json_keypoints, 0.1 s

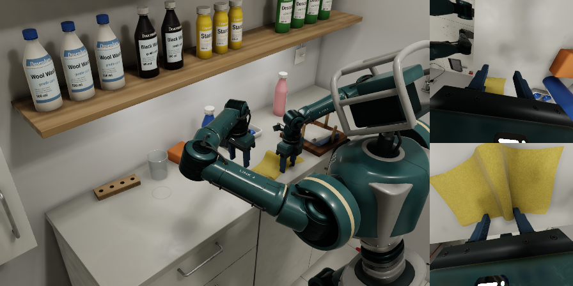R 419 -154 14, 0 0 -100, 6 -100 0, 52. L 457 76 134, 1 -12 -99, 100 4 0, 54. Base. Camera -288 839 916, 63 -55 -56, -66 -75 0
{"right": {"points": [418.8, -154.0, 133.8, 416.9, -118.2, 13.8, 421.4, -189.8, 13.8]}, "left": {"points": [456.1, 89.8, 253.3, 493.9, 77.0, 134.2, 419.6, 74.1, 134.2]}, "base": [0.0, 0.0, 0.000]}

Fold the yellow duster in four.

{"right": {"points": [419.0, -154.2, 128.8, 416.3, -122.1, 8.7, 420.4, -187.1, 8.9]}, "left": {"points": [456.7, 89.6, 253.1, 494.4, 76.8, 133.9, 420.1, 74.0, 133.9]}, "base": [0.0, 0.1, 0.000]}
